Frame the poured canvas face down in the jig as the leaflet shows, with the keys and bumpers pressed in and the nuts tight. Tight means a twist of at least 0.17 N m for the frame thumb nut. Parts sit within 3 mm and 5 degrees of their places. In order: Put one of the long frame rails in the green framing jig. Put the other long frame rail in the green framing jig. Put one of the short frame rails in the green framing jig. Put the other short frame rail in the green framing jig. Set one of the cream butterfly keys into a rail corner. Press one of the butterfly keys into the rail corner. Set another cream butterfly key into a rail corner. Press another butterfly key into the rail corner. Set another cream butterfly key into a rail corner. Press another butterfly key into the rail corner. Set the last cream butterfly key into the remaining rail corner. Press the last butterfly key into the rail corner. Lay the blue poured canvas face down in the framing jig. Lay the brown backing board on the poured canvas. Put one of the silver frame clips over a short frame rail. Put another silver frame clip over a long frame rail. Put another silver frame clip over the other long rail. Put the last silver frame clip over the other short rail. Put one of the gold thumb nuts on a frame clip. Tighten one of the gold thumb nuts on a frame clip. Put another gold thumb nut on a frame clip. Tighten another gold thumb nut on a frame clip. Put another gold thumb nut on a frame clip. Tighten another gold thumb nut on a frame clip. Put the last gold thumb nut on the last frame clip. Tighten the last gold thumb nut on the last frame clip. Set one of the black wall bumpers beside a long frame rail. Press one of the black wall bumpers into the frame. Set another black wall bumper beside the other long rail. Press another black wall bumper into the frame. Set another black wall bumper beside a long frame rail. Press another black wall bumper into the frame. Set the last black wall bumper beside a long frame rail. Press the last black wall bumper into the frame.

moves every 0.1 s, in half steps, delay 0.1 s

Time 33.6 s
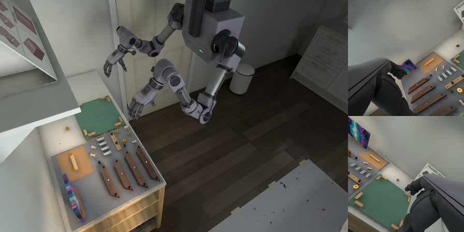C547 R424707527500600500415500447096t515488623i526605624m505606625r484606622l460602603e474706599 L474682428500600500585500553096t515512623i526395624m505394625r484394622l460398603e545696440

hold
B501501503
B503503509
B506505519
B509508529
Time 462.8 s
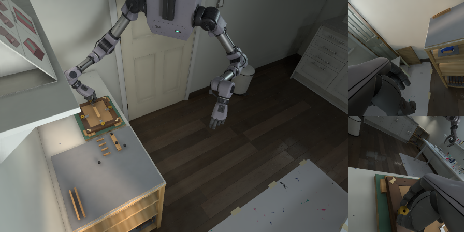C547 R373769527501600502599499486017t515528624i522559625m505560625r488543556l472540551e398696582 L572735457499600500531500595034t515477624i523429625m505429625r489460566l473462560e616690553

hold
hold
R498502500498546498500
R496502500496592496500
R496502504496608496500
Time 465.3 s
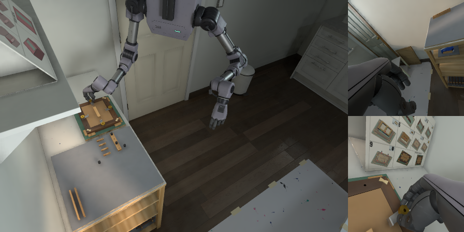C547 R372769526497600501407497537018t516529624i522562626m505562626r488543556l472540551e436713588 L571735457499600500531500595034t515477624i523429625m505429625r489460566l473462560e616690553

R502498502500388500500t500499500i500499500
R502498500498386500500t500497500i500501499m500503500
R502498500498386498500t500495500i501505499m500506500r500499503l500499502
R502498502498390498500t500497500i501507499r500498506l500499504
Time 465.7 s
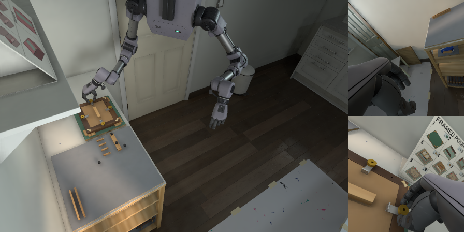C547 R372769526497600499410497456022t515527624i522564626m505564626r488543556l472540551e431709610 L572735457499600500531500595034t515477624i523429625m505429625r489460566l473462560e616690553

R500498502498394500500t500499500r500498506l500499504
R498498502498402500500t500501500i500501500r500499506l500499505
R498498500498404498500l500499504
R496498500500406498500r500500503l500499503
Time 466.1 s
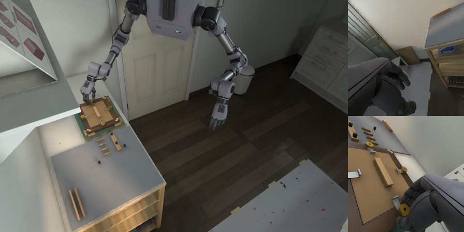C547 R372769527498600497466497406031t515524624i523570625m505569626r489540563l473538556e414699621 L572735457499600500531500595034t515477624i523429625m505429625r489460566l473462560e616690553

R496498500500406498500
R498496500500402498500l500500501
R500496498500398498500
R500498498500392496500
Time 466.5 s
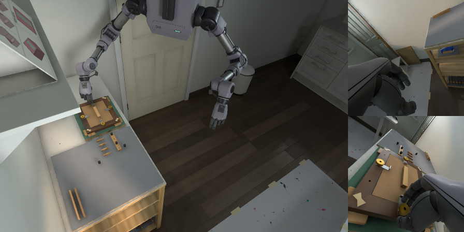C547 R372769527500600498534498406030t515524624i522569625m505569626r489540566l473537559e398691616 L571735457499600500531500595034t515477624i523429625m505429625r489460566l473462560e616690553

R500498496500388496500t500502500i500499500m500497499
R500500498500388498500t500504500i500496500m500494499
R500500498502400498500t500504500m500495500
R502500498504440498500t500504500i500496500m500496500
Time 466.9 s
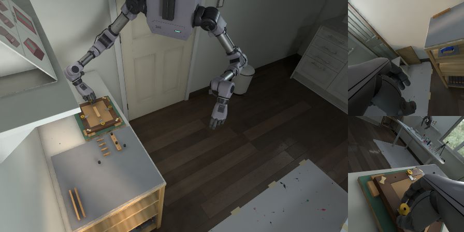C547 R372770527502600498592497460026t515526624i522568625m505566625r489540566l473538559e396694592 L571735457499600500531500595034t515477624i523429625m505429625r489460566l473462560e616690553

R502498498504478498500t500504500i500496500m500501500
Rt500499500i500496500
Ri500498500
R502500500500510500500t501505499m500497500
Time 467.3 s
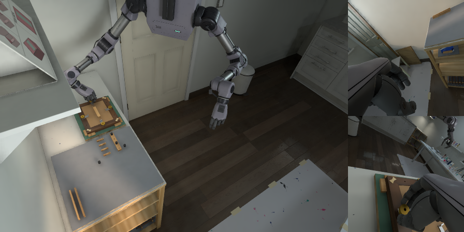C547 R372769527504600500599496486021t514528625i522563625m505565625r489540566l473538559e397695581 L571735457499600500531500595034t515477624i523429625m505429625r489460566l473462560e616690553

R500500500500548502500t501510498i500497499m500494499r500500497l500500498
R500502502500588502500t501507499i500499499m500497499
R502502502500608500500i500497499m500498499r500500497l500500497
R502500500498608500500t501506499i500496499m500497499r500500497
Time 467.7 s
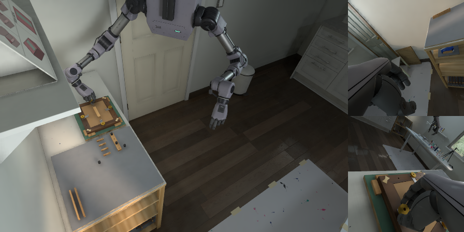C547 R372770526503600500593497462018t514530624i522563625m505563625r489540564l473538558e396694593 L571735457499600500531500595034t515477624i523429625m505429625r489460566l473462560e616690553

R502500500498608500500t501507498m500495498l500500498
R502502500498602500500t501509498i500495499r500500497l500500498
R502502500498600500500t501510497m500494498r500501497l500500498
R502500500496596502500l500501498
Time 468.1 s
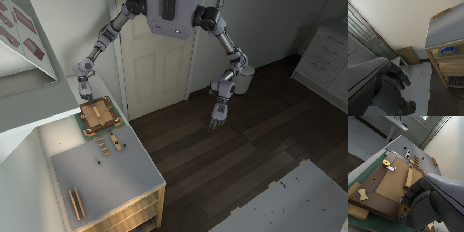C547 R372770527502600499539498408017t515530624i522563625m505563625r489540561l473538555e398692615 L572735457499600500531500595034t515477624i523429625m505429625r489460566l473462560e616690553

R502500498496592502500r500501498l500501498
R502500498498592502500r500501498l500501498
R500500498500592502500
R500500498500602502500
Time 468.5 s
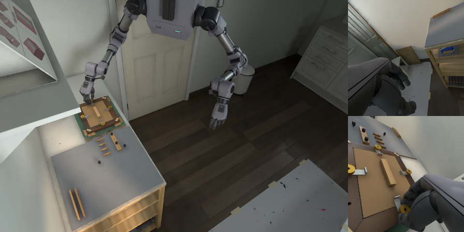C547 R372770526500600497470498405017t514531624i522562625m505563625r488541557l473539553e414700621 L572735457499600500531500595034t515477624i523429625m505429625r489460566l473462560e616690553

R500500498500608504500r500501499l500501499
R500500498500610504500
R498500498502614502500
R498500498502612502500
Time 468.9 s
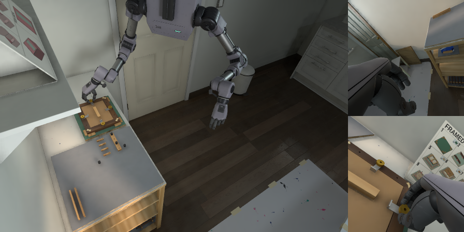C547 R372770526498600498408497460017t514531624i522562625m505563625r488543556l472540551e431709610 L572735457499600500531500595034t515477624i523429625m505429625r489460566l473462560e616690553

R500500500502612502500
R500500500502610502500
R500500500504590502500t501507499i500497499m500496499
R502498500504512500500t500502500i500499500m500499500
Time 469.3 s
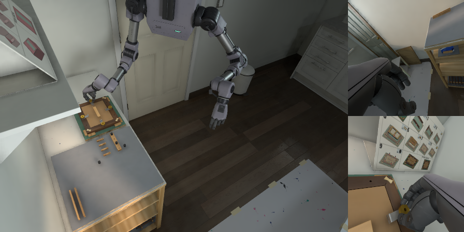C547 R372770526497600500409498541017t514531624i522562625m505563625r488543556l472540551e436712587 L572735457499600500531501595034t515477624i523429625m505429625r489460566l473462560e616690553

R502496502502432500500t500499500i500501500m500501500
R502496504500396500500
R502496502500390500500i500501500
R500496500500388500500t500499500m500501500
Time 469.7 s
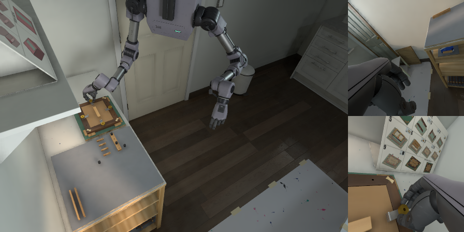C547 R372769526497600500401497515020t515529624i522564626m505564625r488543556l472540551e436712594 L572735457499600500531500595034t515477624i523429625m505429625r489460566l473462560e616690553

R502498502498388500500t500497500i500503500m500504500
R500498502498388500500t500496500m500504500
R500498502498392500500t500498500i500503500r500499502l500499502
R498498500498394498500t500499500i500502500r500499505l500499504
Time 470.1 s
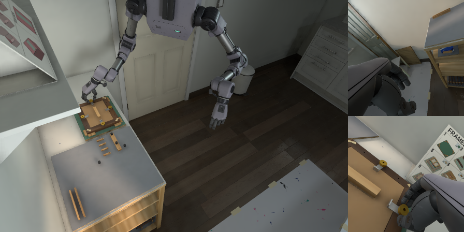C547 R372769526498600499422497438026t514526624i522567626m505568625r488543556l472540551e427707615 L572735457499600500531500595034t515477624i523429625m505429625r489460566l473462560e616690553

R498498502498402498500r500499505l500499504
R498498500498404498500r500499505l500499505
R498498500500406498500r500499505l500499504
R496498500500406498500r500499504l500499503
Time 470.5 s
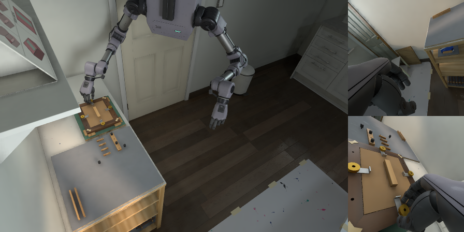C547 R373769527499600497486497401028t514525624i522568626m505569625r488541561l473538556e408696621 L572735457499600500531500595034t515477624i523429625m505429625r489460566l473462560e616690553

R498498500500402498500r500499503
R498496498500398498500l500500501
R498496496500394496500
R500500496500390496500t501502500i500497500m500497500
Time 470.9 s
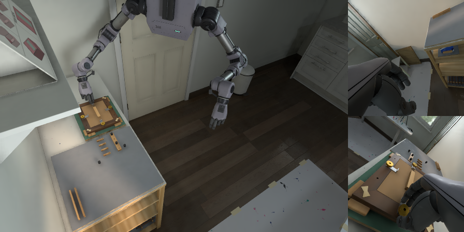C547 R372769527500600498554498416028t514525624i522569626m505569625r489540566l473537559e396691611 L571735457499600500531500595034t515477624i523429625m505429625r489460566l473462560e616690553

R500502498502390498500t501505500i499494500m500495500
R502502498502402498500m500495500
R502498498502444498500t500504500i499494500m500495500
Rt500499500i500499500m500495500
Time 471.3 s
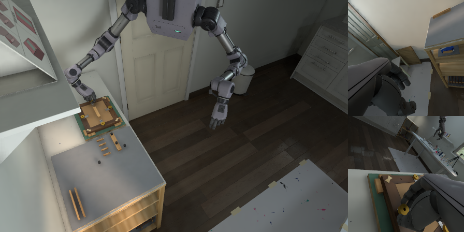C547 R372770526503600498597497478021t515528624i522564626m505564625r489540566l473538559e397695585 L572735457499600500531501595034t515477624i523429625m505429625r489460566l473462560e616690553

Rm500495500
Rt500504499i500496499m500499499
R500500500502514500500t500510498i499494499m500498499r500500498l500500498
R498500500502554500500t500509498m500499499r500500497
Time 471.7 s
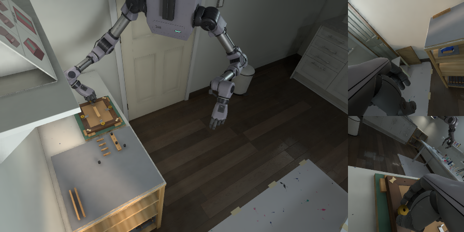C547 R372769526503600499599497486020t515527625i522562626m505561626r489540566l473538559e397695581 L572735457499600500531500595034t515477624i523429625m505429625r489460566l473462560e616690553

R498500502502592500500t501509498m500498499r500500497l500500497
R500500502500606500500t502509498i500494498m500497498r500500497
R502500502498610500500t502510498m500495498r500500497l500500498
R502500502498606500500t502511498i499493498m500494498r500500497l500500498
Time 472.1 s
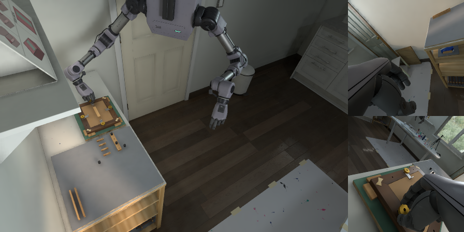C547 R372770526503600500576498435018t514529624i522562626m505562625r489540562l473538556e395693600 L572735457499600500531500595034t515477624i523429625m505429625r489460566l473462560e616690553

R502500502498602500500t502512497m500494498r500500497l500500498
R500500500498598500500r500501497l500501498
R500500500496594500500t502511497i499492498l500501498
R500500500496592502500m500493497r500501498l500501498
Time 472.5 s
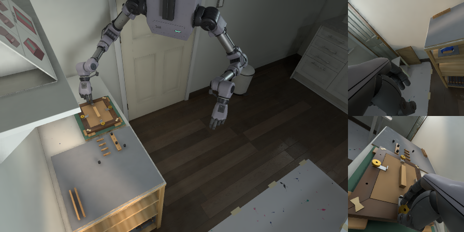C547 R372770527502600498510498401017t515530624i522562626m505562626r489540558l473538554e401693619 L572735457499600500531500595034t515477624i523429625m505429625r489460566l473462560e616690553

R502500500498592502500
R502500500500596502500
R500500500500602502500r500502499l500501499
R500502500500608502500
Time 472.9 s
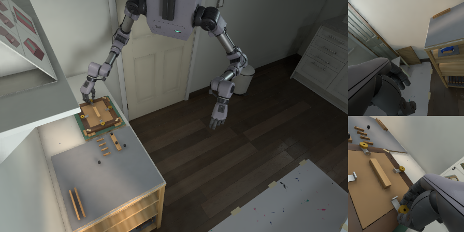C547 R372769526500600497444497417017t515530624i522561626m505562625r488541556l473539552e419702620 L572735457499600500531500595034t515477624i523429625m505429625r489460566l473462560e616690553

R500502500502612504500
R500502500502612502500
R500502500502612502500
R500502500502614502500
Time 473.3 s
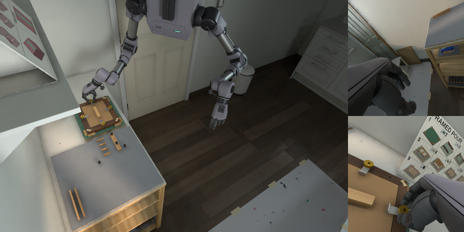C547 R372769526498600497402497482017t515530624i522561626m505562625r488543556l472540551e434711605 L572735457499600500531501595034t515477624i523429625m505429625r489460566l473462560e616690553

R500502500504610500500
R502500500504582500500t501507498i500496498m500496498
R502498500504502502500t500502500i500499500m500499500
R502498502502428500500t501500500i500501500m500501500
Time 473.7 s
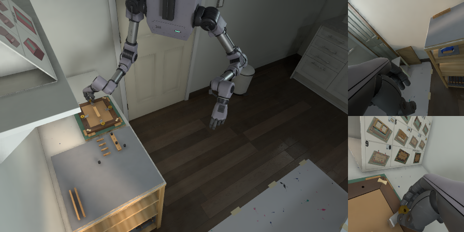C547 R372769526497600500416497554017t515530624i522561626m505562625r488543556l472540551e435712583 L571735457499600500531501595034t515477624i523429625m505429625r489460566l473462560e616690553

R502496504502396500500t500499500
R502496502500392500500i500501500m500501500
R502496502500390500500t499499500m500501500
R500498502498388500500t500497500i500503500m500504500
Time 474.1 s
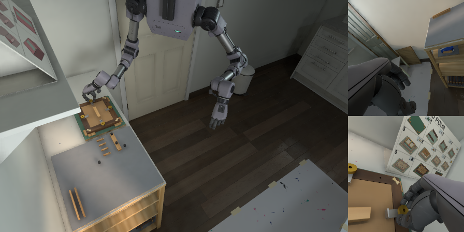C547 R372769526497600500400497502021t516528625i522563626m505563625r488543556l472540551e435712601 L572735457499600500531500595034t515477624i523429625m505429625r489460566l473462560e616690553

R500498502498388500500t500495500i501507499m500506500r500498504l500499503
R500498502498392498500t500497500i501506499r500497506l500499504
R498498500498400498500i500503499m500502500r500497507l500499505
R498496500498404498500t500501500r500499506l500499505
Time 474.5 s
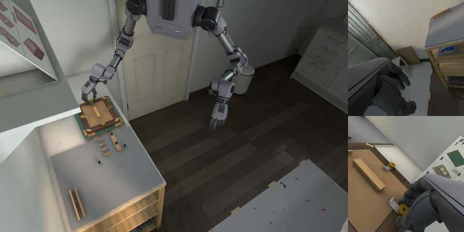C547 R372769527499600498438497422030t515524625i522569626m505569625r488541559l473539554e422703619 L572735457499600500531500595034t515477624i523429625m505429625r489460566l473462560e616690553

R498498502500406498500i500499500
R498498502500408498500l500499502
R498498500500408498500r500500501
R498498498500404498500l500500501
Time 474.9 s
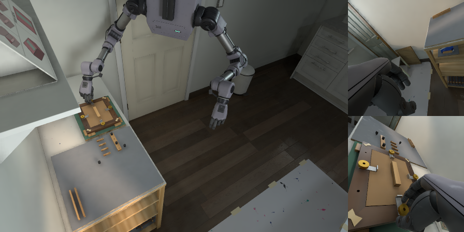C547 R372769527501600498502498400030t515525625i522569625m505569625r489540565l473538559e403693620 L571735457499600500531500595034t515477624i523429625m505429625r489460566l473462560e616690553

R498498498500400498500
R498498496498392496500
R498500496500390496500t500504500i500498500m500497500
R500500496500386498500t500506500i500495500m500495500
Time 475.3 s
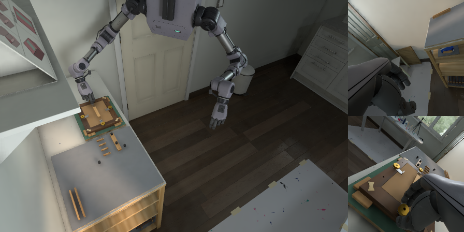C547 R372769527502600498569497428029t515525625i522569625m505569625r489540566l473538559e395692605 L571735457499600500531500595034t515477624i523429625m505429625r489460566l473462560e616690553

R502500498502400498500t500506500m500495500
R502498498504444498500t500505500i500495500m500495500
Rt499500500i500495500m500495500
R502500500502496500500t499502499i500499500m500499500
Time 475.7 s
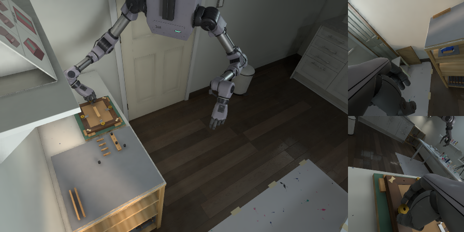C547 R372770526504600499598496483020t516529625i522565625m505564625r489540566l473538560e397695581 L572735457499600500531500595034t515477624i523429625m505429625r489460566l473462560e616690553

Rt500508498i500498499m500498499
R500500500500512500500t501513496i500496498m500497498r500500498l500500497
R500502502500554502500t501515496i500494498m500495498r500500497
R502502502500592502500r500500497
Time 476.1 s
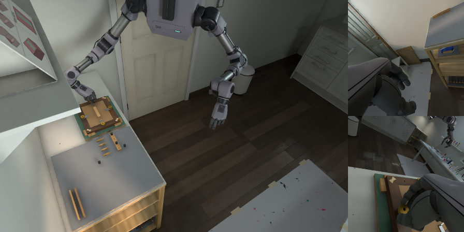C547 R372769526504600500598496483018t516530625i522563625m505563626r489540565l473538559e397695581 L571735457499600500531500595034t515477624i523429625m505429625r489460566l473462560e616690553

R504500502498608500500t501513497m500494498r500500497l500500498
R502500502498610500500t502512497r500500497l500500498
R502502502498608500500r500500497l500500498
R502502502498604500500m500493497r500501497l500500498
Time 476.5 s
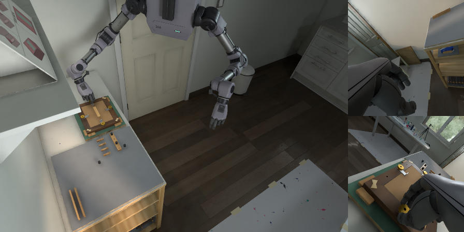C547 R372770527502600499562498422017t515531625i522563625m505564626r489540561l473538555e395692606 L571735457499600500531500595034t515477624i523429625m505429625r489460566l473462560e616690553

R502502500496600500500
R502502500496594502500r500501498l500501498
R502500500498594502500
R502500498498592502500
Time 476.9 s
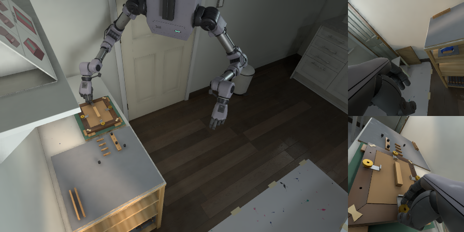C547 R372770527501600498493498400017t515531625i522563625m505563625r488541558l473538553e406695621 L572735457499600500531500595034t515477624i523429625m505429625r489460566l473462560e616690553

R502502498498596502500r500501499l500501499
R500502498500600502500
R500500498502608502500
R500500498502610502500
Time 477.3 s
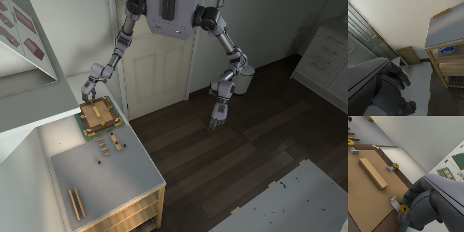C547 R372770526499600497430498429017t515531625i522563625m505563625r488542556l472539552e424705617 L572735457499600500531500595034t515477624i523429625m505429625r489460566l473462560e616690553

R500502500502614504500
R500500500502612504500
R500500500502612502500
R498500500502612500500
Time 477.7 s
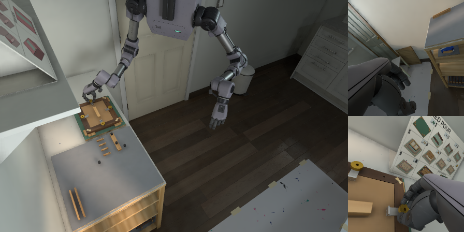C547 R372770526497600499400497503017t516532625i522563625m505563625r488542556l472540552e436712599 L572735457499600500531501595034t515477624i523429625m505429625r489460566l473462560e616690553

R498498500504584500500t501508498i500497499m500496498
R500498500504504502500t500502500i500499500m500499500
R502496502502426502500t500499500i500501500m500501500
R503496506502396500500
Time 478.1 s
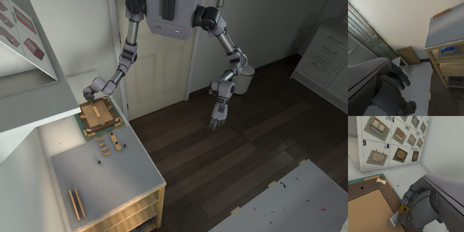C547 R372769526497600501413497548018t516531625i522563625m505564625r488542556l472540552e436712584 L571735456499600500531501595034t515477624i523429625m505429625r489460566l473462560e616690553

R500496502500388500500t500499500i500501500m500501500
R500496500498390500500m500501500
R502496502498390500500t500497500i500503500m500504500
R500498502498388500500t499495500i500504500m500505500r500499504l500499503
